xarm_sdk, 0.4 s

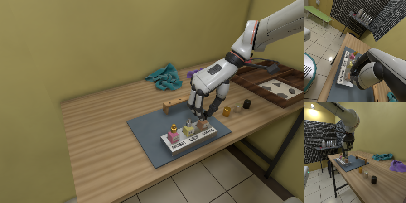R 493 -27 96, 1 0 -100, 21 98 1, 9, tips 20 50 176, 34 82 178, 8 78 177, -14 62 79, -31 59 72. Camera 112 348 513, 75 -33 -58, -42 -91 -3
arm.set_servo_cartesian([492.8, -27.4, 96.2, 179.6, 0.7, 168.2])
arm.set_gripper_position(58)
arm.move_thumb(20.1, 49.7, 176.1)
arm.move_index(33.5, 82.5, 178.2)
arm.move_middle(8.2, 78.0, 176.9)
arm.move_ring(-14.0, 61.5, 79.5)
arm.move_little(-31.0, 59.2, 72.3)

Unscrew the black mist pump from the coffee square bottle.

arm.set_servo_cartesian([492.8, -26.7, 97.0, 179.5, 0.0, 183.9])
arm.set_gripper_position(0)
arm.move_thumb(21.3, 66.5, 170.9)
arm.move_index(31.3, 69.9, 174.1)
arm.move_middle(8.2, 74.0, 176.0)
arm.move_ring(-14.4, 61.3, 79.1)
arm.move_little(-30.3, 58.9, 72.9)
